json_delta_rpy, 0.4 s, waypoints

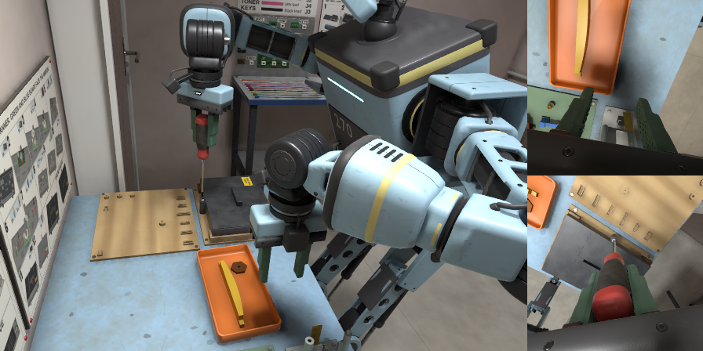R 466 -19 1050, -1 0 -100, 69 -72 0, 29. L 394 318 959, 0 0 -100, -100 2 0, 51. Base. Camera 599 758 1399, -30 -82 -48, -95 29 9

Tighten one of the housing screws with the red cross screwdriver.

{"right": {"position": {"x": 3.2, "y": 0.0, "z": 0.3}, "rotation": {"roll": -0.4, "pitch": -0.1, "yaw": 55.5}, "grip": 0.00}, "left": {"position": {"x": 0.1, "y": 0.0, "z": -0.2}}, "base": {"forward": 0.0, "left": -0.1, "turn_left": 0.0}}
